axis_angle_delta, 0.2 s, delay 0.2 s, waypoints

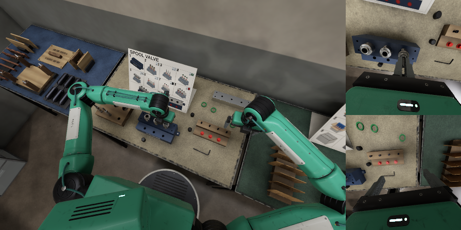R 504 -282 232, 0 0 -100, 0 -100 0, 110. L 469 73 145, 0 0 -100, -10 -100 0, 7. Base. Camera 209 -113 942, 36 18 -92, 31 -95 -7

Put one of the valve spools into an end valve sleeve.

right position: 0.0 0.0 0.0; rotation: -0.57 0.82 -0.06 0.3
left position: 0.0 0.0 -1.6; rotation: 0.39 0.92 -0.07 0.4; gripper: 0.0
base: 0.0 0.0 0.0
